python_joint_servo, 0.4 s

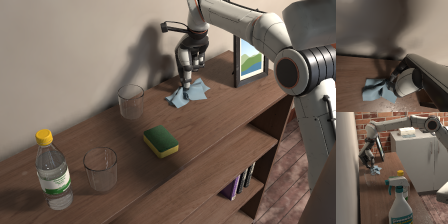R joints -27 32 66 -26 79 -7, 648 320 980, -36 -8 -93, 91 21 -37, 0, tips 22 57 175, 24 78 176, 10 62 92, -14 60 83, -31 59 74. Torso joints 423. Camera -340 378 1631, 79 0 -62, 3 -100 3
arm.servo_j([-0.477, 0.561, 1.151, -0.461, 1.382, -0.126])
arm.gripper.move(0.000)
arm.move_thumb(0.022, 0.057, 0.175)
arm.move_index(0.024, 0.078, 0.176)
arm.move_middle(0.010, 0.062, 0.092)
arm.move_ring(-0.014, 0.060, 0.083)
arm.move_little(-0.031, 0.059, 0.074)
torso.move(0.423)

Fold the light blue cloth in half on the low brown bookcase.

arm.servo_j([-0.477, 0.568, 1.121, -0.470, 1.409, -0.137])
arm.gripper.move(0.012)
arm.move_thumb(0.021, 0.043, 0.177)
arm.move_index(0.022, 0.090, 0.179)
arm.move_middle(0.009, 0.062, 0.100)
arm.move_ring(-0.014, 0.058, 0.092)
arm.move_little(-0.030, 0.056, 0.081)
